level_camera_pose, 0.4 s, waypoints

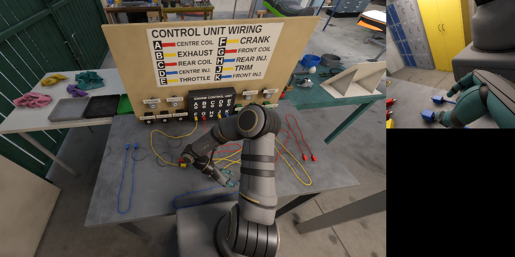R 173 646 280, 79 57 21, 26 0 -97, 19, tips 12 17 105, 13 61 105, 6 37 62. Base. Head -8 49. Camera 706, 0 75 66, 100 0 0
R543661320579557521526500403019t500500500i500500500m500500500 B500500500 E500500

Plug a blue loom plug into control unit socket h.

R545667320579557521526500403019
